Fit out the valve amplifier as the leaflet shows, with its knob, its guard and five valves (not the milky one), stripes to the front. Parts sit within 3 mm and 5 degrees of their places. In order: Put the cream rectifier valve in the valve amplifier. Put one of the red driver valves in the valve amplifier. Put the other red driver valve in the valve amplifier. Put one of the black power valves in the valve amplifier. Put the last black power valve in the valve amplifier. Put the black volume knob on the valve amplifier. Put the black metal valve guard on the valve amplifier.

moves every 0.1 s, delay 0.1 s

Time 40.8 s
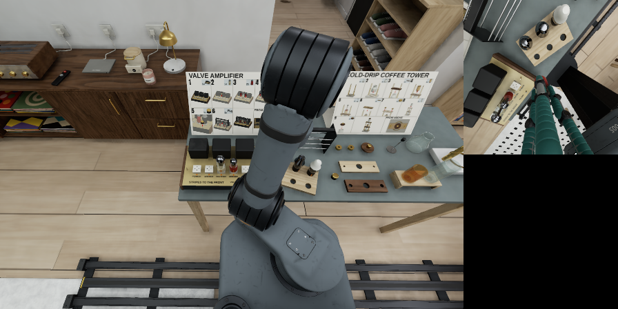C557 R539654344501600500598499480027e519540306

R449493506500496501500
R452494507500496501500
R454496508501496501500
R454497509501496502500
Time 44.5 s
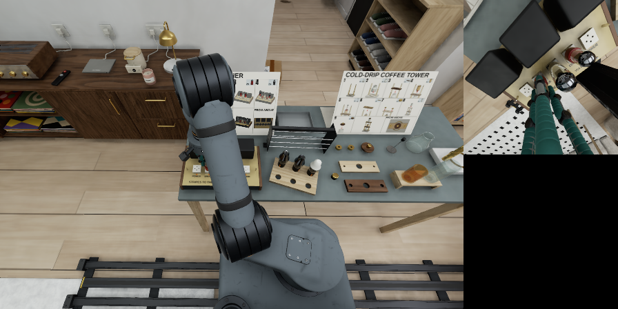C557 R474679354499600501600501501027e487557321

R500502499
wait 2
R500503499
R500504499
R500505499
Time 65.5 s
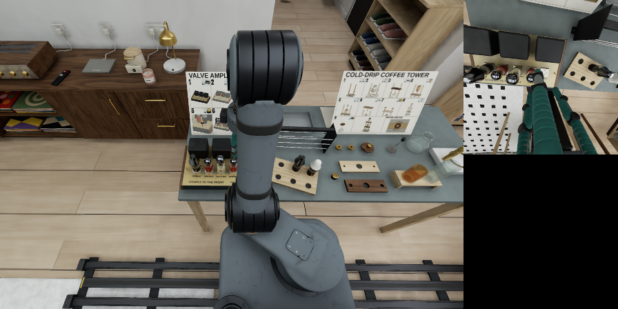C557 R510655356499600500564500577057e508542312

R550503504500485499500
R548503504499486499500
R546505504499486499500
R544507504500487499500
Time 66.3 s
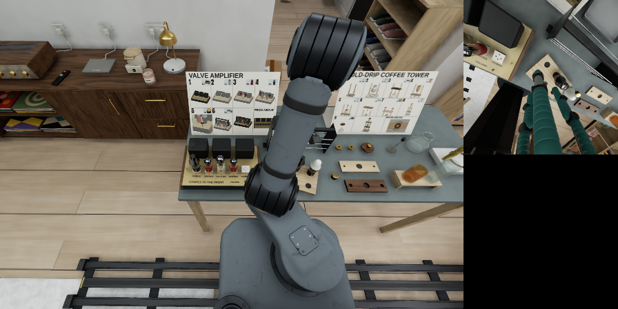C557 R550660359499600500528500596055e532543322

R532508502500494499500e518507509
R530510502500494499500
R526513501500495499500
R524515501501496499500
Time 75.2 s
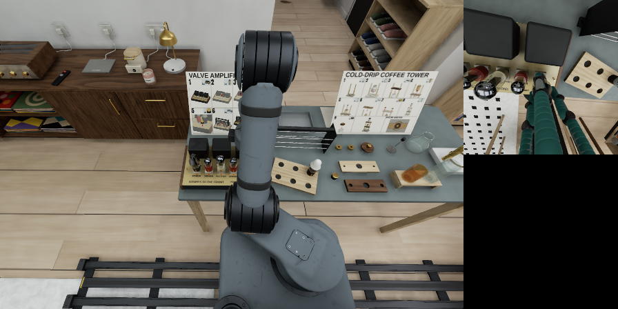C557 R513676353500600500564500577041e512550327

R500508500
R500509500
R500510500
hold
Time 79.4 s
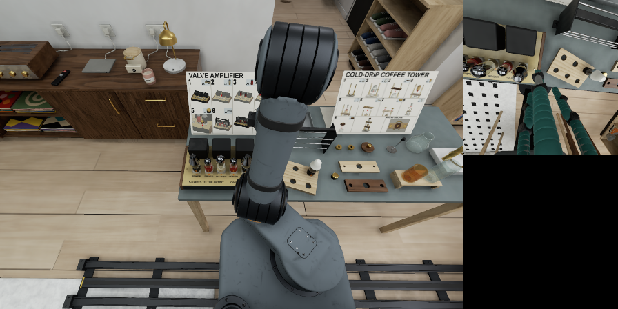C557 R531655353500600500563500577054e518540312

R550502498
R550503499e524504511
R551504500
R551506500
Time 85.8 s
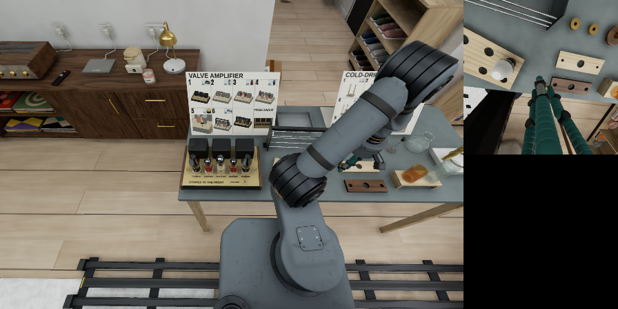C557 R609676349500600501559499581025e579558329

R466480491499491501500
R458484490499490501500
R453488490499490500500
R452492492499489501500
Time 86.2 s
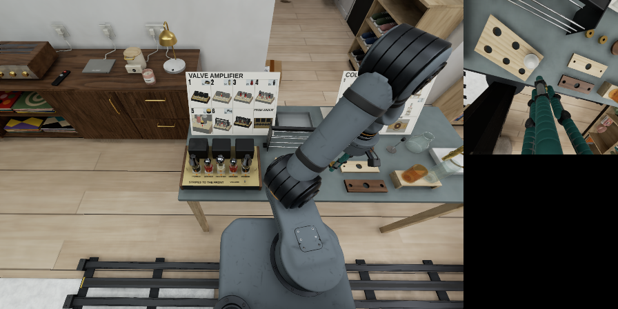C557 R593667345500600501547499588025e564548324

R453497492499489501500e465493491
R454501492499490501500
R453502492500490500500e466497491
R452503492500490500500e463499489
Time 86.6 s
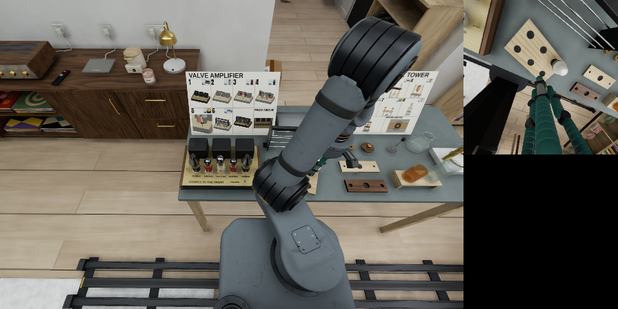C557 R572666342500600500532500595025e548544319

R450503492499490501500e462501488
R450502494499490501500
R452502495500490500500e465501486
R455503495500491500500e466504484
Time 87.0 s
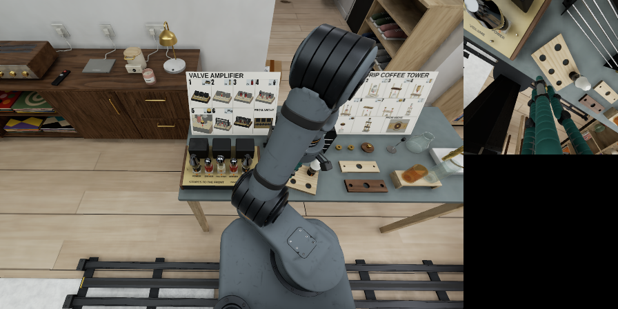C557 R550667339500600500517500599025e533544315

R457503495500493500500
R459505497500494500500
R462507500500495501500e479504495
R465507501500496501500
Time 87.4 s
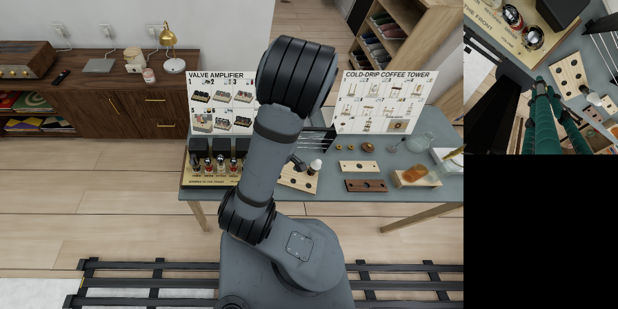C557 R532668337501600500506500600025e519544309

R467509501500497501500
R469512503500498501500
R474514504
R480514502501499501500
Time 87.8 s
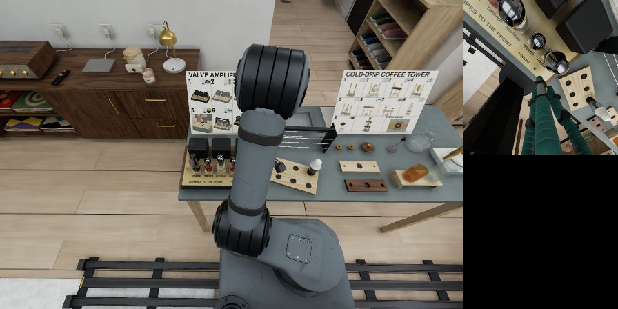C557 R517673338500600499503501600025e512547311

R488514501
R494514501
R497513502
R498511501500500500500
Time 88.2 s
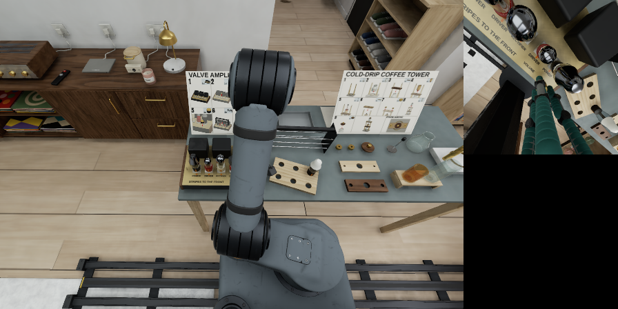C557 R513679339499600500502500600025e509551316

R499508501
R500506501
R500504500
hold
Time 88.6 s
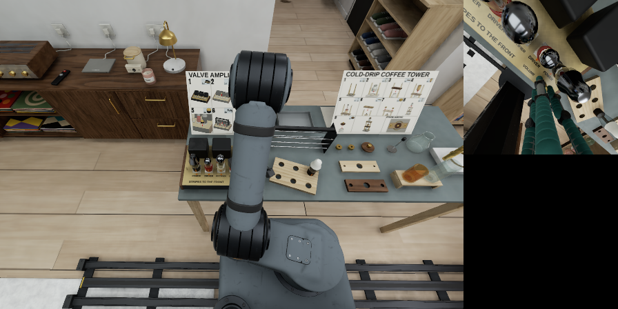C557 R512683339500600500502500600025e509554319

R500500500
hold
hold
R500501500
R500502500
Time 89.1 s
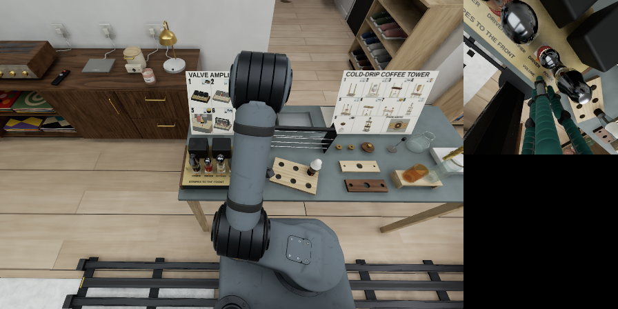C557 R512683339500600500502500600025e509554319

R500503500
R499504500e498505499
R499504500
R500504499
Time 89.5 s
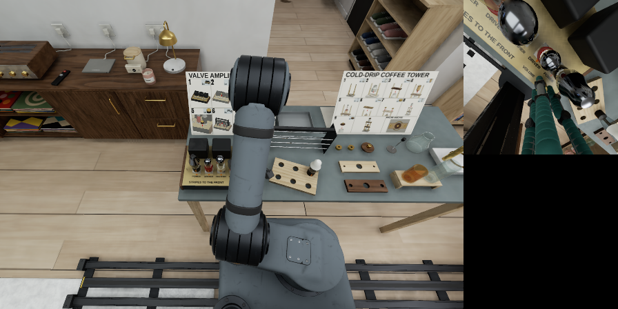C557 R512686339499600500502500600025e509556320

R501504500
R500504500
hold
R500501500
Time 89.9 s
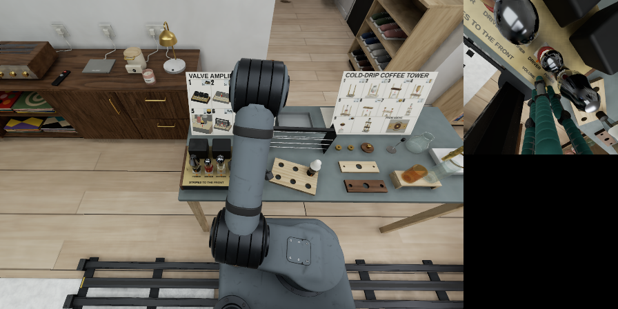C557 R512688339500600500502500600025e510558321

hold
hold
R500500500
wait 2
R500501500
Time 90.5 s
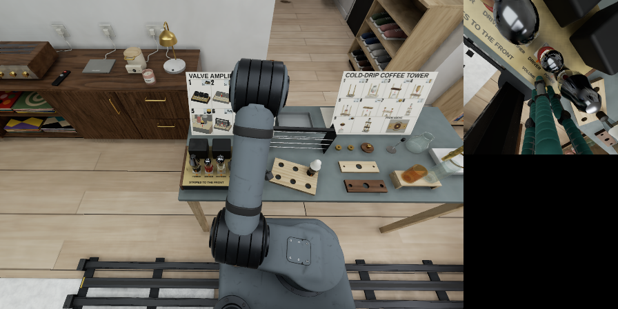C557 R512688339500600500502500600025e510558321

R500502500
R500503500
R500504500
R500504500
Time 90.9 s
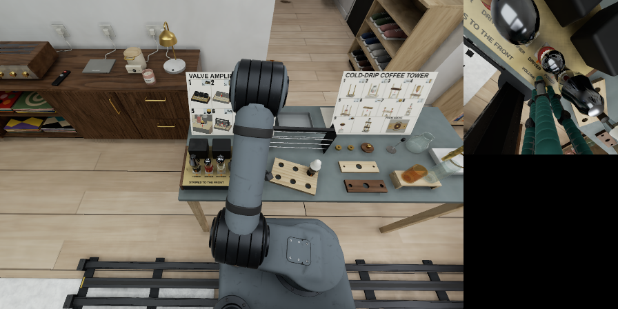C557 R512689339500600500502500600025e510559322

R500505499
R500506500
R500507500
R500508500
R500509500
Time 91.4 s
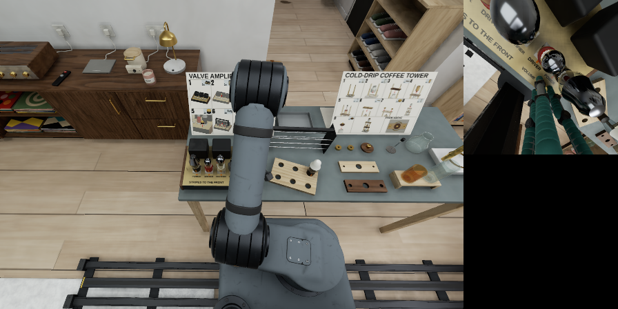C557 R512689340500600500502500600025e510559322

hold
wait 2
R500510500
R500511500
hold
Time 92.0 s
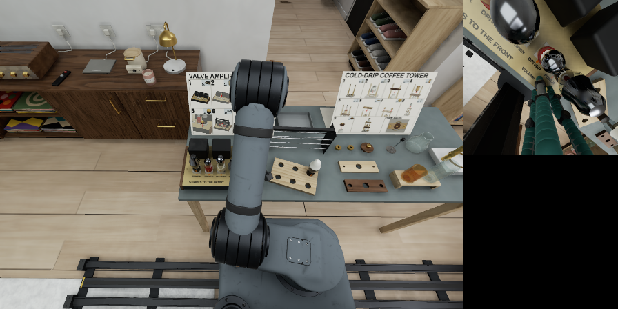C557 R512689340499600501502499600025e510559323

R500512499
hold
hold
hold
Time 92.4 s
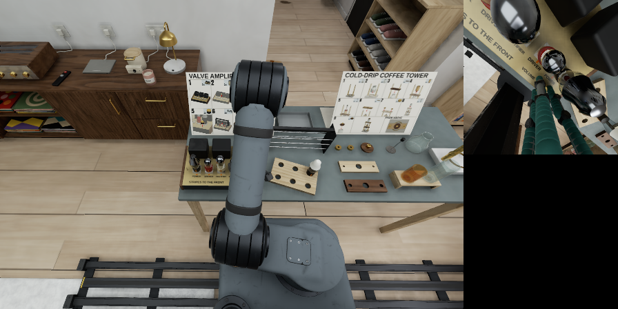C557 R512689340499600501501499600025e510559323

R500509499
R500508499
R500506499
R499504499
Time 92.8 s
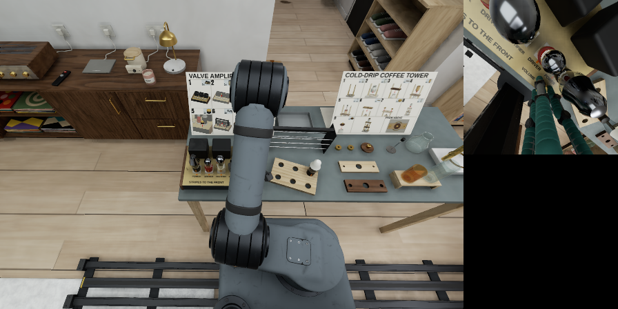C557 R512689340499600501502499600025e510559322

R499501499
R500499500
R500498500
R500497500
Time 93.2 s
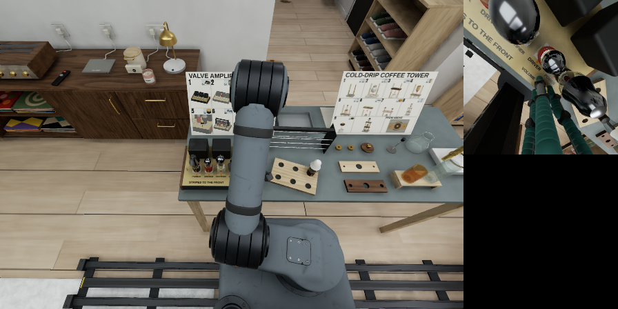C557 R512689339500600500502500600025e510559322

hold
hold
hold
hold
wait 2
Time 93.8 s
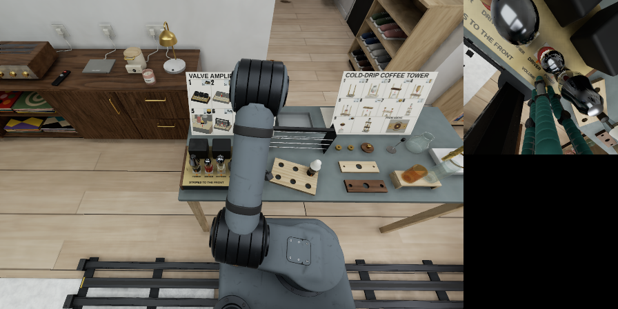C557 R512689339500600500502500600025e510558322

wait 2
R500498500500500500490
R500496500
R500494499
R500494499
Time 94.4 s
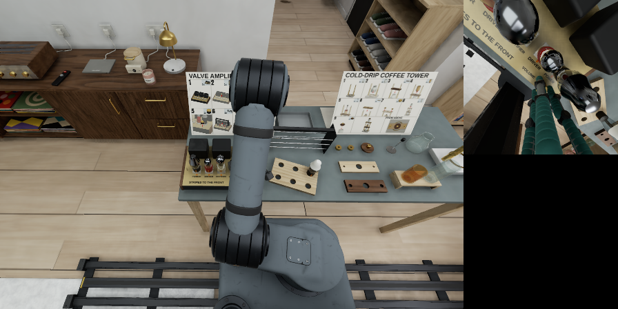C557 R512687339500600500502500600025e510558321

R500495500
R500497500
R499499500
hold
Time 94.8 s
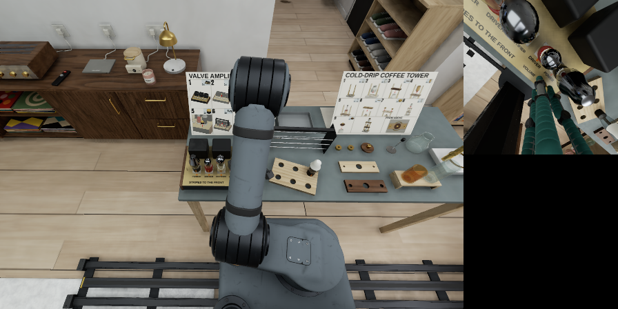C557 R512685339500600500502500600025e509556319

hold
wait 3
R501501500
R501502501
R500503501
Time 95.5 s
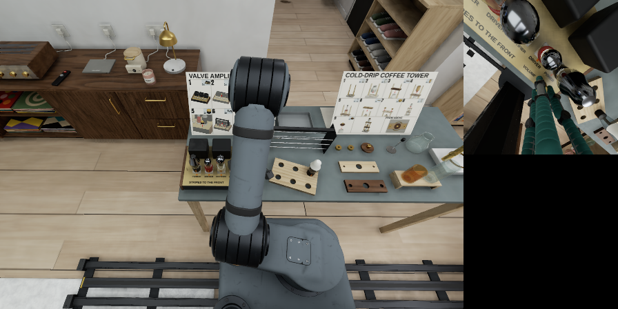C557 R512686339500600500502500600025e509556320

R500504500
R500505500
R500504500
R500502500
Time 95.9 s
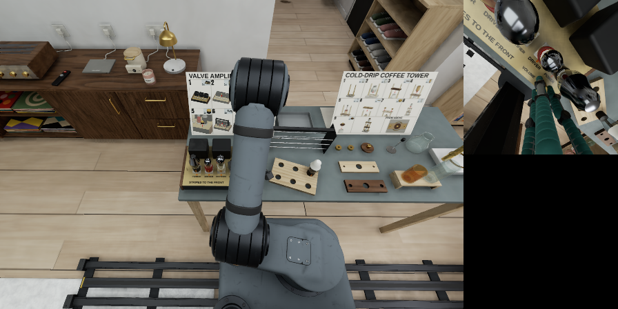C557 R512688339500600500502500600025e510557321

R500501500
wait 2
R500501500
R500502500
R500503500
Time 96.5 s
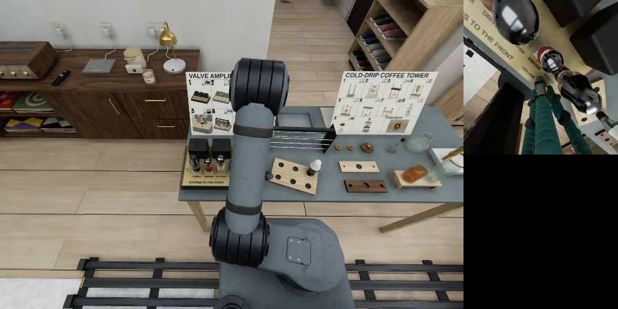C557 R512688340500600500502500600025e510558322

R500504500
R500505500
R500505500
R500506500
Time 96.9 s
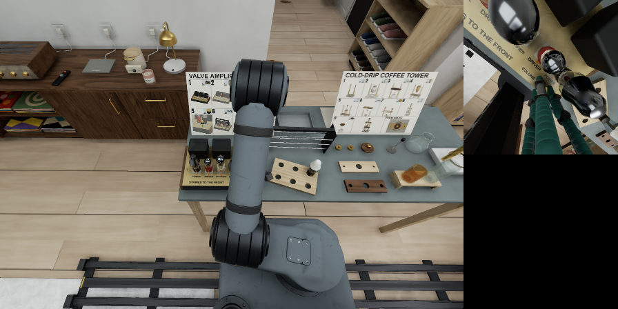C557 R512689340499600500502500600025e510559322

R500507500
R500508500
R500509500
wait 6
R500507500
R500506500
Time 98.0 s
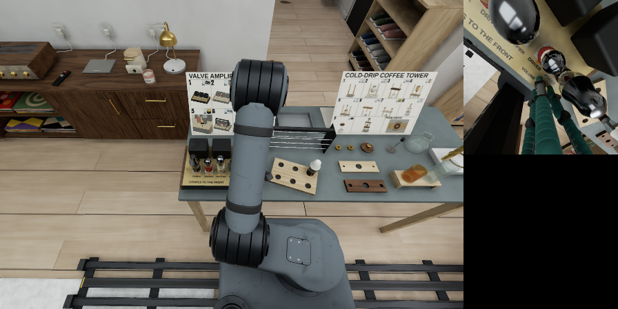C557 R512689340499600501502499600025e510559323

R500504500
R500502500
R500501500
R500500500
